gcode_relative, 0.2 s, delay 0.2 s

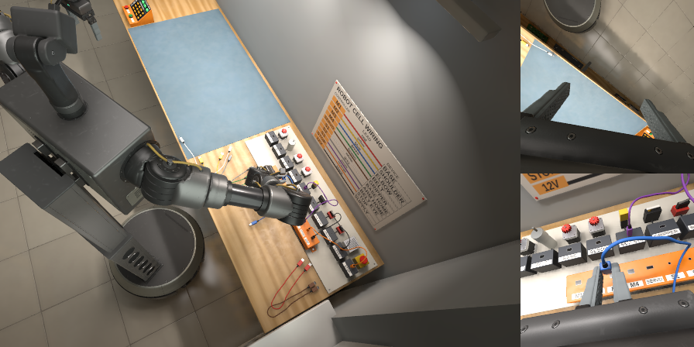R 514 -429 129, 64 -32 -69, -46 -89 -2, 15. L 368 436 513, 0 0 -100, 0 100 0, 110. Base. Camera -103 -584 1360, 42 18 -89, 59 -80 11

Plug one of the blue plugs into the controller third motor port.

T1 G91 G1 X0.4 Y0.7 Z-9.4 A0.0 B0.0 C0.0 S0.0
